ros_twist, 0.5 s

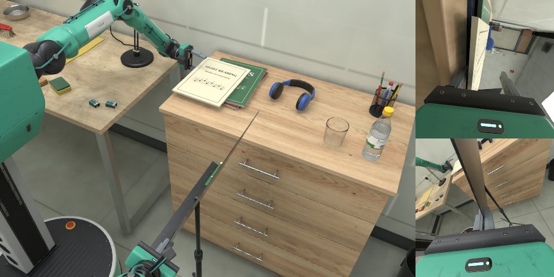R 720 -38 151, -17 87 -47, 94 0 -34, 2. L 319 869 52, 99 -9 -10, 10 -1 99, 75. Camera 1061 -453 1015, -35 64 -68, 88 48 0

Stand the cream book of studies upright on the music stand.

right_twist: {linear: {x: 0.000, y: 0.000, z: 0.000}, angular: {x: 0.00, y: 0.00, z: 0.00}}
right_gripper: {position: 0.000}
left_twist: {linear: {x: 0.030, y: 0.001, z: 0.001}, angular: {x: 0.00, y: 0.00, z: 0.00}}
left_gripper: {position: 0.075}
